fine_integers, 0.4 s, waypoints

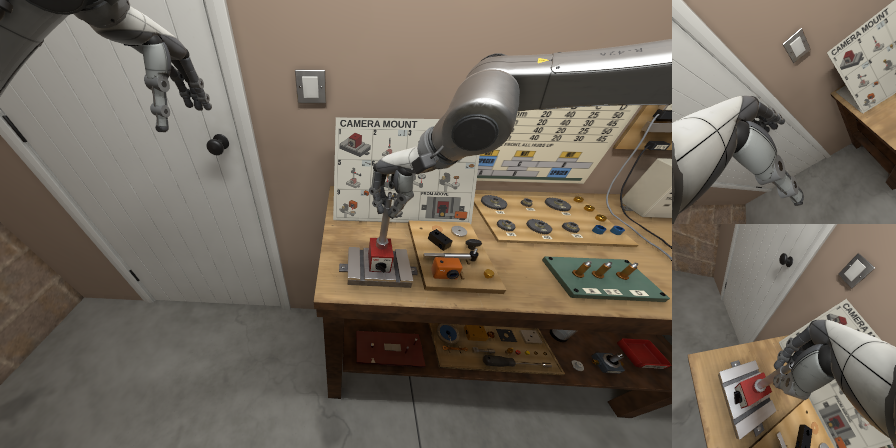R 555 -79 182, 0 0 -100, 79 61 0, 6, tips 17 39 133, 26 62 134, 6 61 133, -11 43 66. L 586 291 354, 0 0 -100, -100 0 0, 104, tips 9 10 133, 25 -112 135, 7 -113 135, -11 -113 131. Base. Camera 140 4 484, 77 4 -64, 5 -100 0
55468,-7928,18204,-13782,-28219,11,620,1671,3891,13325,2588,6156,13439,634,6106,13335,-1054,4311,6626,58584,29094,35401,22210,-22207,-32,10370,877,990,13309,2492,-11246,13485,652,-11256,13531,-1137,-11325,13129,0,0,0

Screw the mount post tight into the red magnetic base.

55508,-7734,18227,-23313,-21016,94,0,1877,6419,12213,2320,4910,12955,580,5141,12863,-1055,4441,6134,58585,29153,35381,22199,-22195,-9,10370,877,990,13309,2492,-11246,13485,652,-11256,13531,-1137,-11325,13129,5,4,2
